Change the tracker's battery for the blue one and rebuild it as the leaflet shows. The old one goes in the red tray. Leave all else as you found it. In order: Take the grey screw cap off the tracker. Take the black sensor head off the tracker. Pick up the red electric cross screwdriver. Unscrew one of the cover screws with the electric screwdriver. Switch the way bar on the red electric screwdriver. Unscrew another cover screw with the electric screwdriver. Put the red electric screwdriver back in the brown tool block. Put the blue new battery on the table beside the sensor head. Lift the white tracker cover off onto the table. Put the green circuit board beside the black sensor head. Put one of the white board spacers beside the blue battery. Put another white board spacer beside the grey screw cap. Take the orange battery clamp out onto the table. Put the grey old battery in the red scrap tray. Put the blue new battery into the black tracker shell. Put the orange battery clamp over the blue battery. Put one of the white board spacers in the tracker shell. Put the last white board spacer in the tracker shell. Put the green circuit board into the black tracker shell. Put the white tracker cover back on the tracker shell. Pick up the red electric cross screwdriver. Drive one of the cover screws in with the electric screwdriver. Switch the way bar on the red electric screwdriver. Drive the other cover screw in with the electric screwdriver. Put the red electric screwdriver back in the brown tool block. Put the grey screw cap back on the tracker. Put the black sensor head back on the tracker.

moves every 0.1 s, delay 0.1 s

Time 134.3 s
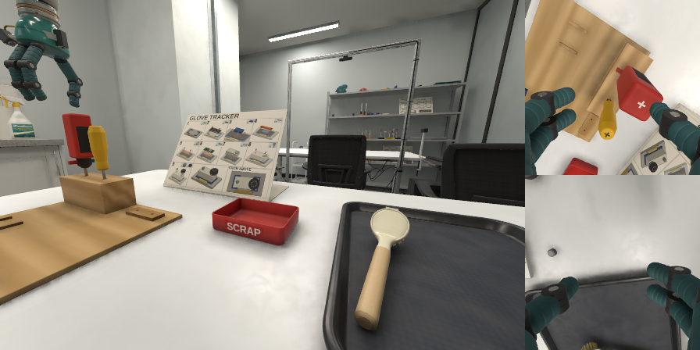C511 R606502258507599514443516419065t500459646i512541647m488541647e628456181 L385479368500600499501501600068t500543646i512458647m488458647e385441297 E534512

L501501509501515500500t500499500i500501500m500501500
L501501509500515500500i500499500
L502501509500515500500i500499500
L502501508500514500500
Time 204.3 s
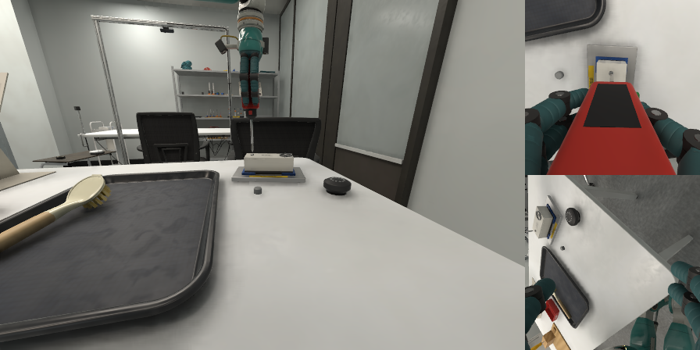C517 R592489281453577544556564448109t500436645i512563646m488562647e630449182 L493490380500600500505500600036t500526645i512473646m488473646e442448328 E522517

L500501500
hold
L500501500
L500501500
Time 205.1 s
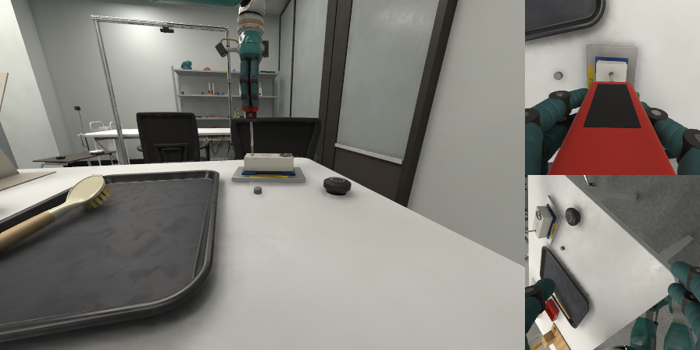C517 R592489281453577544556564448109t500436645i512563646m488562647e630449182 L493492380500600500505500600036t500526645i512473646m488473646e442449328 E522517

L500501500
hold
L500499500
hold
hold
R500500500
hold
hold
L500500500
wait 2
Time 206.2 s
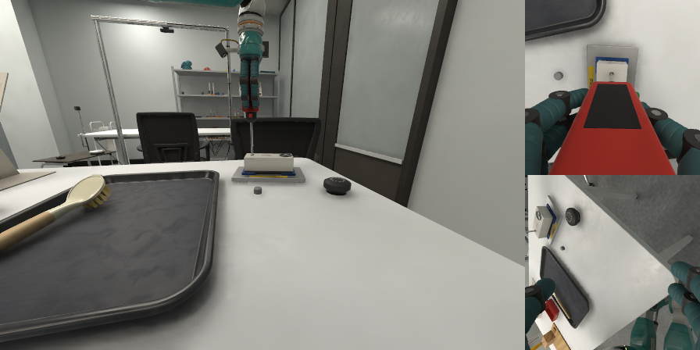C517 R592489281453577544556564448109t500436645i512563646m488562647e630449182 L493492379500600500505500600036t500526645i512473646m488473646e442449328 E522517

hold
L500501500
hold
hold
L500500500
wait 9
L500499500
L500498500
L500497500
L500496500
L500496500
hold
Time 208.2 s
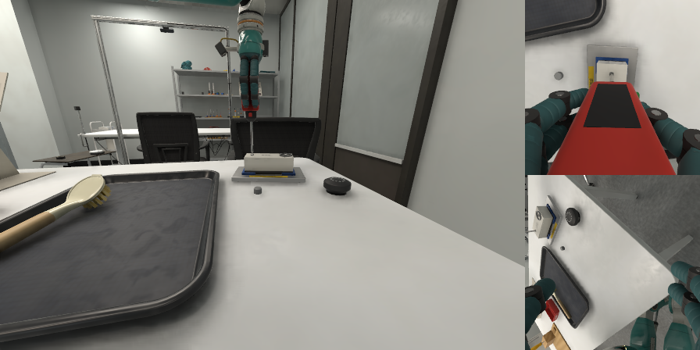C517 R592489281453577544556564448109t500436645i512563646m488562647e630449182 L493491380500600500505500600036t500526645i512473646m488473646e442449328 E522517

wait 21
L501499499
hold
hold
hold
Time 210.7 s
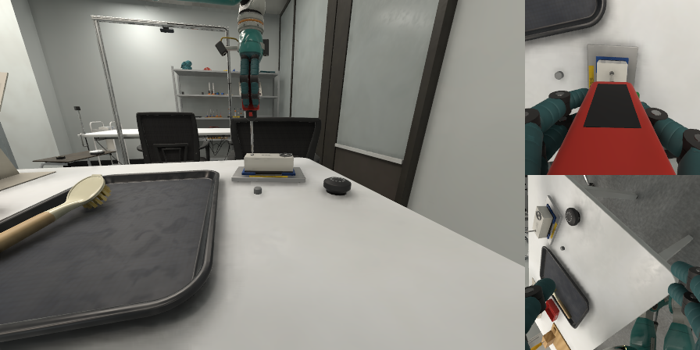C517 R592489281453577544556564448109t500436645i512563646m488562647e630449182 L493491379500600500505500600036t500526645i512473646m488473646e442449328 E522517

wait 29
L499499500
hold
hold
hold
hold
hold
hold
hold
hold
hold
hold
hold
hold
hold
hold
hold
hold
hold
hold
L501500500
L501501500
L500501500
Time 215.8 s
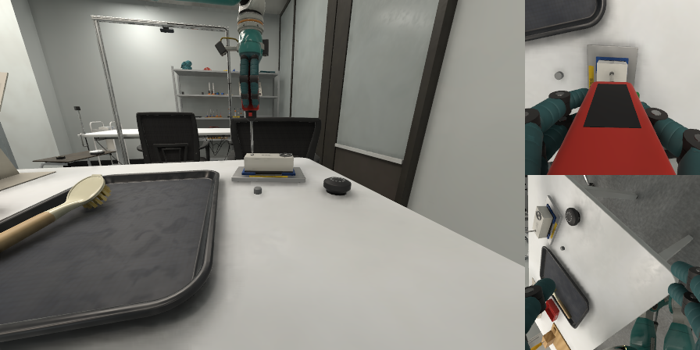C517 R592489281453577544556564448109t500436645i512563646m488562647e630449182 L493491380500600500505500600036t500526645i512473646m488473646e442449328 E522517

L500501499
L500501499
L500501500
hold
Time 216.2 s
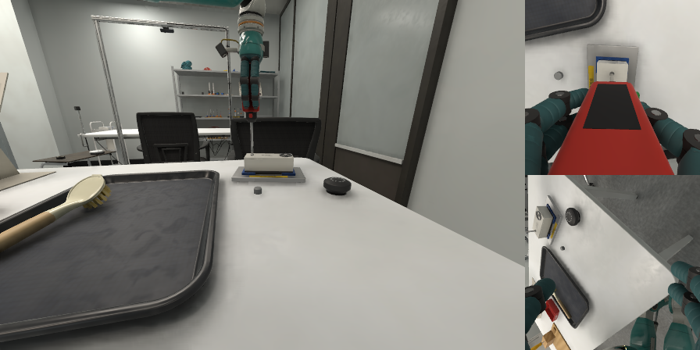C517 R592489281453577544556564448109t500436645i512563646m488562647e630449182 L493492379500600500505500600036t500526645i512473646m488473646e441449328 E522517

hold
L500501500
hold
hold
L500499500
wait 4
L500500500
L500502500
L500503500
hold
hold
L500504500
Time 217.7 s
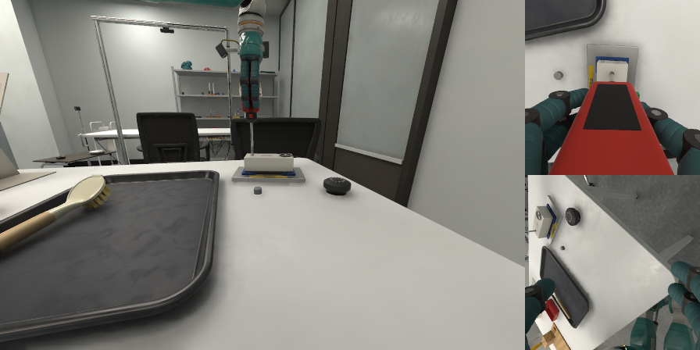C517 R592489281453577544556564448109t500436645i512563646m488562647e630449182 L493492380500600500505500600036t500526645i512473646m488473646e441449328 E522517

hold
hold
L499503501
hold
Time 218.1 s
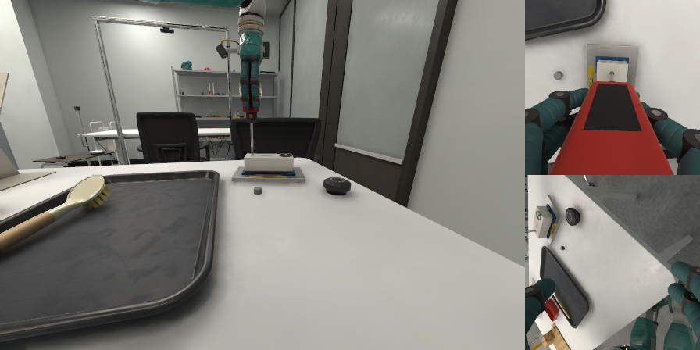C517 R592489281453577544556564448109t500436645i512563646m488562647e630449182 L493492379500600500506500600036t500526645i512473646m488473646e441450328 E522517

hold
hold
L500499500500500500500
hold
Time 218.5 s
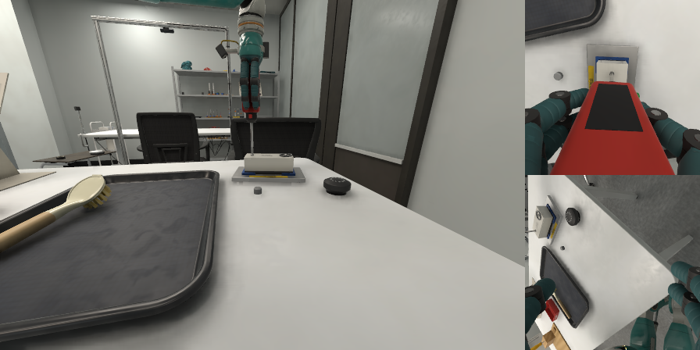C517 R592489281453577544556564448109t500436645i512563646m488562647e630449182 L493492379500600500507500600036t500526645i512473646m488473646e441449328 E522517

hold
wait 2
L500501501
L500502500
L500503500
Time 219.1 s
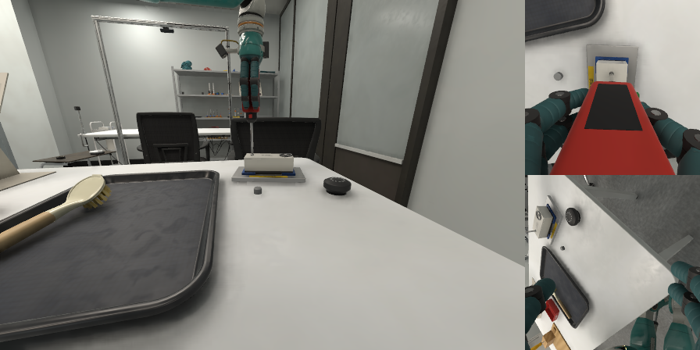C517 R592489281453577544556564448109t500436645i512563646m488562647e630449182 L493492379500600500507500600036t500526645i512473646m488473646e441449328 E522517

L500504500
hold
hold
hold
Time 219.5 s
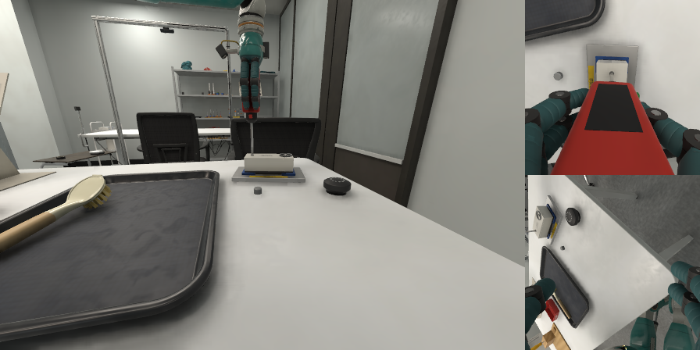C517 R592486284453577544556564448109t500436645i512563646m488562647e630446184 L493489382501600501507499600036t500526645i512473646m488473646e441446330 E522517

L499506501
L499505501
hold
hold
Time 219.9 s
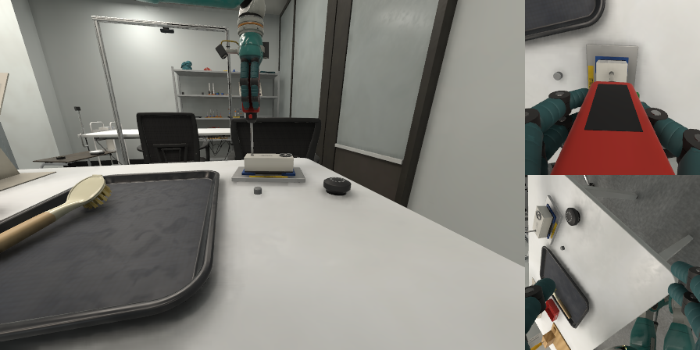C517 R592489281453577544556564448109t500436645i512563646m488562647e630449182 L493492380500600500506499600036t500526645i512473646m488473646e441450328 E522517

L499504500
hold
hold
hold
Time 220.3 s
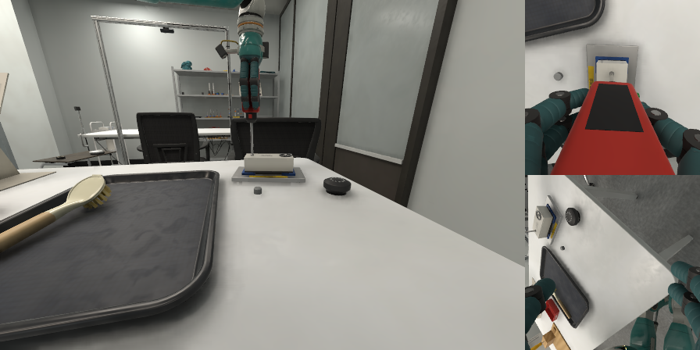C517 R592489281453577544556564448109t500436645i512563646m488562647e630449182 L493492379501600501507499600036t500526645i512473646m488473646e441450328 E522517

hold
hold
hold
hold
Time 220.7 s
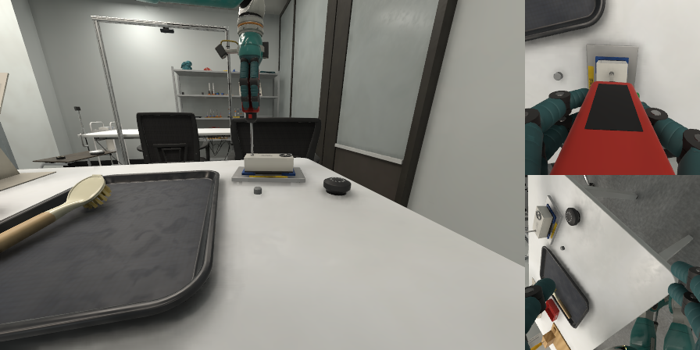C517 R592489281453577544556564448109t500436645i512563646m488562647e630449182 L493492379501600501507499600036t500526645i512473646m488473646e441450328 E522517

hold
hold
hold
hold
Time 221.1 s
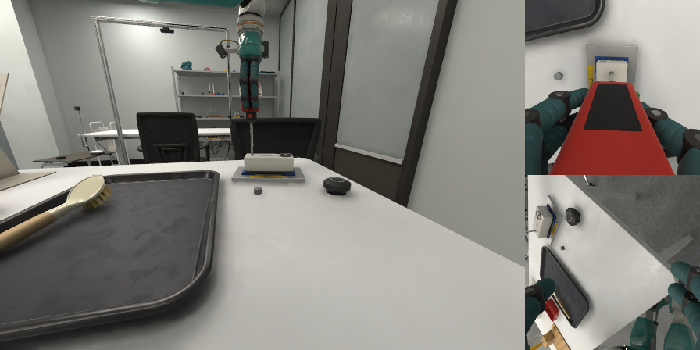C517 R592489281453577544556564448109t500436645i512563646m488562647e630449182 L493492379501600501506499600036t500526645i512473646m488473646e441450328 E522517

hold
hold
hold
L499504500
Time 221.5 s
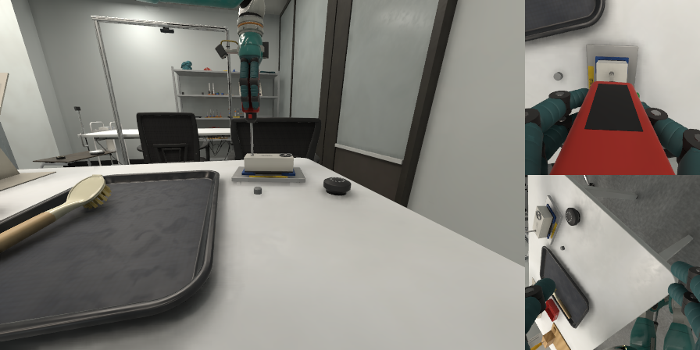C517 R592489281453577544556564448109t500436645i512563646m488562647e630449182 L493492379501600501507499600036t500525645i512473646m488473646e441450328 E522517

hold
hold
hold
hold
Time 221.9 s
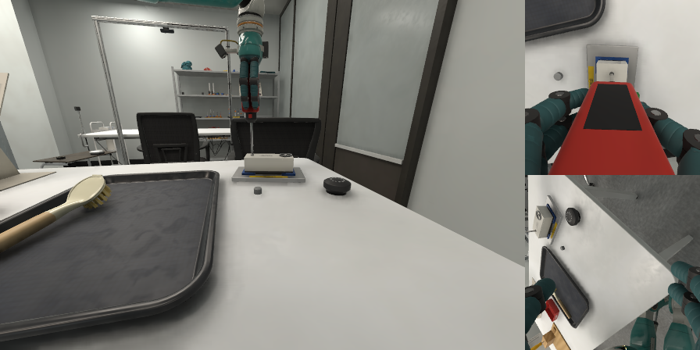C517 R592489281453577544556564448109t500436645i512563646m488562647e630449182 L493492379501600501506499600036t500525645i512473646m488473646e441450328 E522517

hold
hold
hold
hold
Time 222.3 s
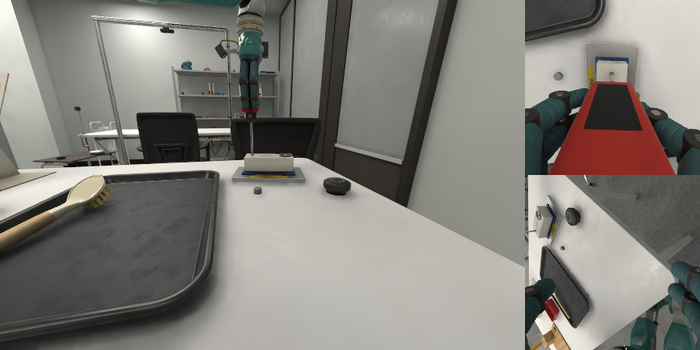C517 R592489281453577544556564448109t500436645i512563646m488562647e630449182 L493492379501600501506499600036t500525645i512473646m488473646e441450328 E522517

hold
L500504500
hold
hold
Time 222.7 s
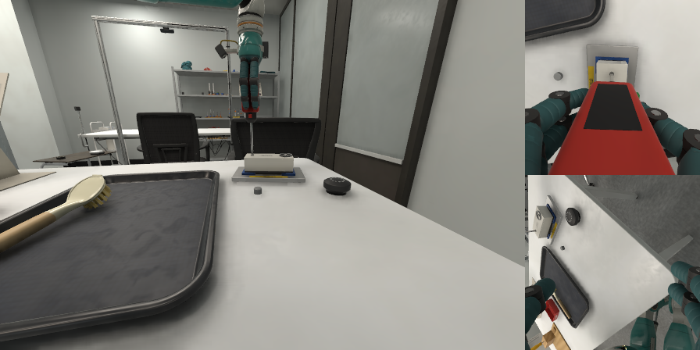C517 R592489281453577544556564448109t500436645i512563646m488562647e630449182 L493492379500600501506499600036t500525645i512473646m488473646e441450328 E522517

hold
hold
hold
L500505501499499501500
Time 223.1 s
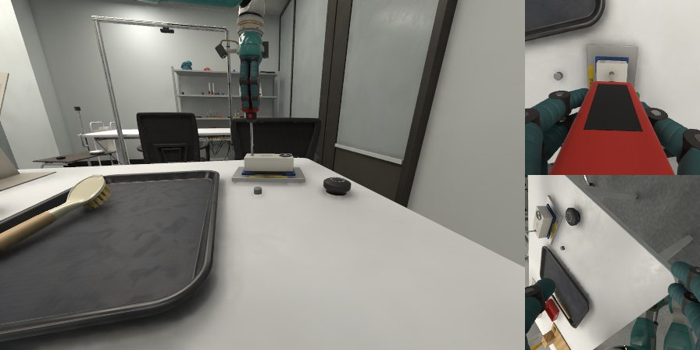C517 R592489281453577544556564448109t500436645i512563646m488562647e630449182 L493492379501600501506499600036t500525645i512473646m488473646e441450328 E522517

hold
L501503500
hold
hold
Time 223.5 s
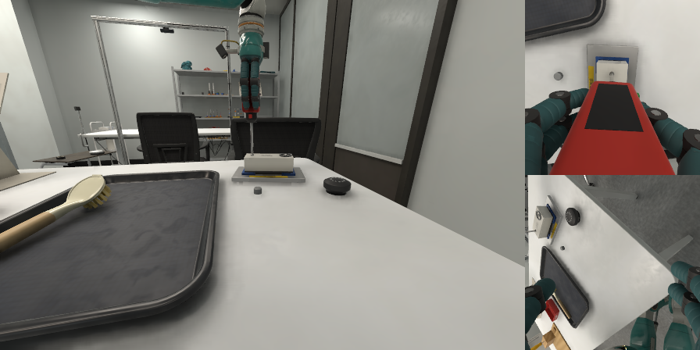C517 R592489281453577544556564448109t500436645i512563646m488562647e630449182 L493492379500600500506500600036t500525645i512473646m488473646e442450328 E522517

L499504500
hold
hold
L500504500
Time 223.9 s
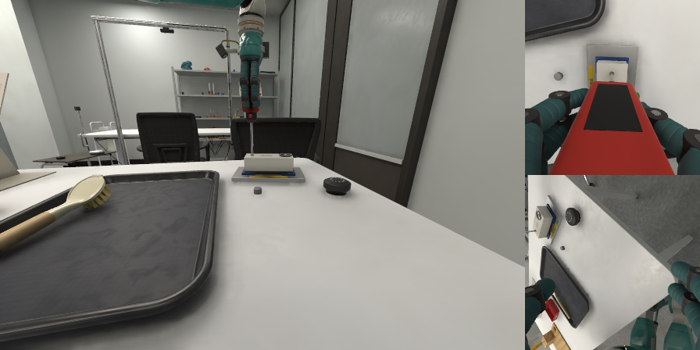C517 R592489281453577544556564448109t500436645i512563646m488562647e630449182 L493492379500600501506499600036t500525645i512473646m488473646e441450328 E522517

hold
hold
hold
hold
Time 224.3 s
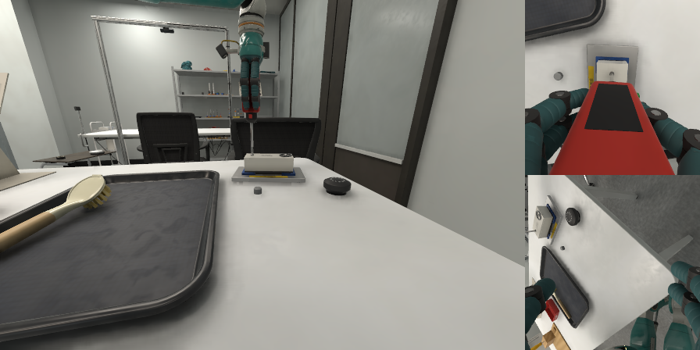C517 R592489281453577544556564448109t500436645i512563646m488562647e630449182 L494492379500600500506500600036t500525645i512473646m488473646e441450328 E522517

hold
hold
L499504500
hold
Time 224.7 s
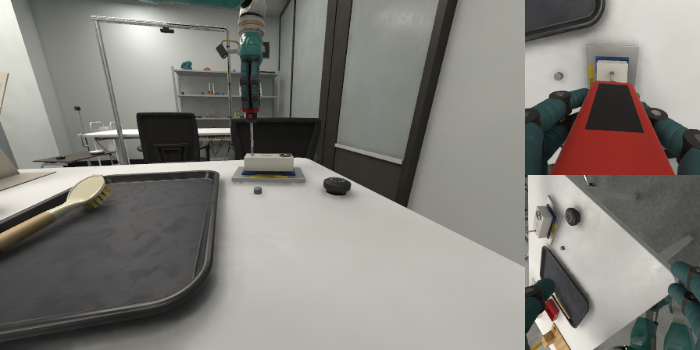C517 R592489281453577544556564448109t500436645i512563646m488562647e630449182 L494492379500600501507499600036t500525645i512473646m488473646e441450328 E522517

hold
L500499500500500500500
hold
hold
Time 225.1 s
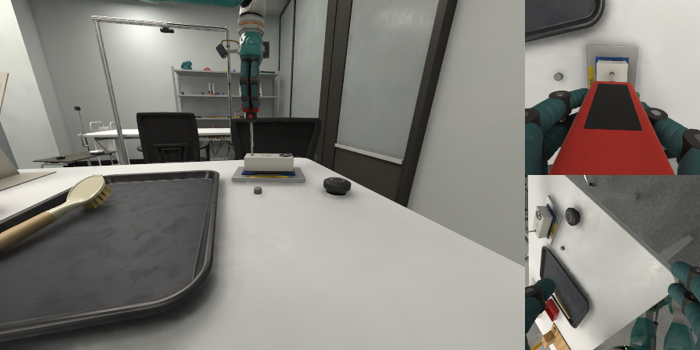C517 R592489281453577544556564448109t500436645i512563646m488562647e630449182 L493492379500600501507499600036t500525645i512473646m488473646e441449328 E522517

L500500500
hold
L500499500
hold
L500498500
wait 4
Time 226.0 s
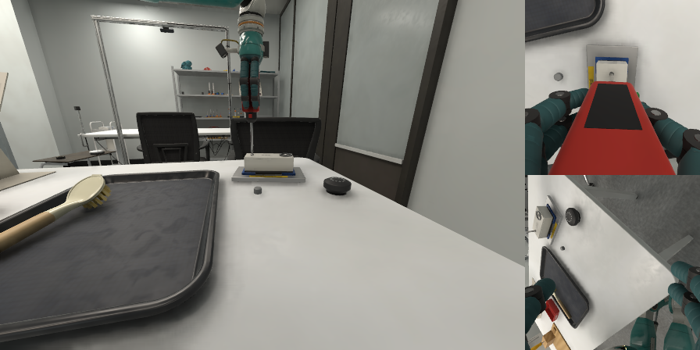C517 R592489281453577544556564448109t500436645i512563646m488562647e630449182 L493492379500600501507499600036t500525645i512473646m488473646e441449328 E522517

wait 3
L500500499
L500504499
L500507500
L499509500
hold
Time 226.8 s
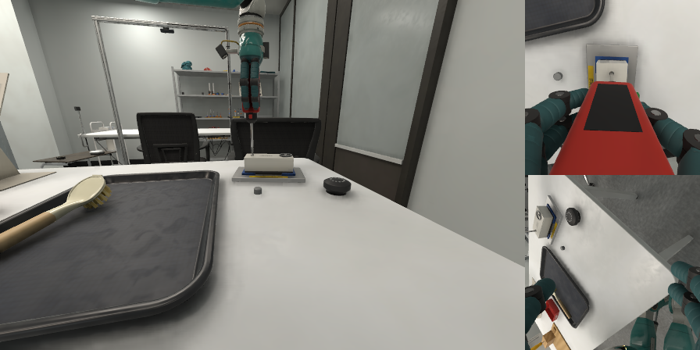C517 R592486284453577544556564448109t500436645i512563646m488562647e630446184 L493489382501600501507499600036t500525645i512473646m488473646e440446330 E522517

hold
hold
hold
L499508501
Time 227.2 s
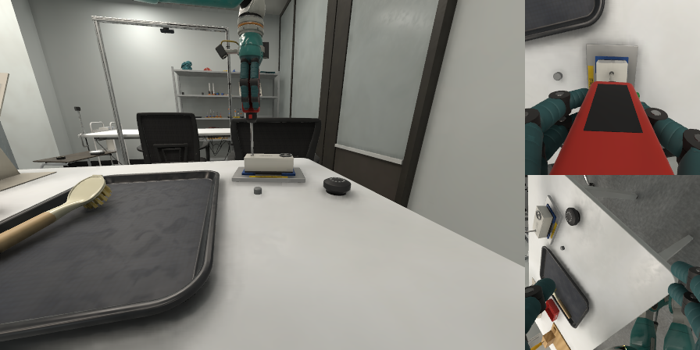C517 R592486284453577544556564448109t500436645i512563646m488562647e630446184 L493489382501600501507499600036t500525645i512473646m488473646e440446330 E522517

hold
L500508500
hold
L499508500
